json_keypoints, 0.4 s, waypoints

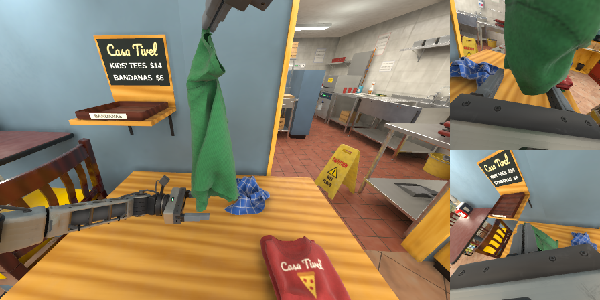R 466 64 636, 73 54 -42, 50 -84 -20, 2. L 485 102 165, 15 -98 -9, -99 -15 0, 80. Base. Head 5 27. Camera 131 8 553, 89 8 -45, 9 -100 0
{"right": {"points": [378.7, -0.8, 686.6, 460.8, 73.0, 638.2, 472.0, 54.2, 633.8]}, "left": {"points": [466.6, 219.7, 175.8, 435.6, 93.9, 165.4, 534.5, 109.3, 165.5]}, "base": [0.0, 0.0, 0.000], "head": [0.087, 0.471]}

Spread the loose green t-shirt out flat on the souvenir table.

{"right": {"points": [378.8, -0.9, 687.0, 460.4, 73.6, 638.6, 472.5, 53.4, 633.9]}, "left": {"points": [467.0, 219.8, 175.5, 440.7, 94.7, 165.2, 530.3, 108.7, 165.2]}}
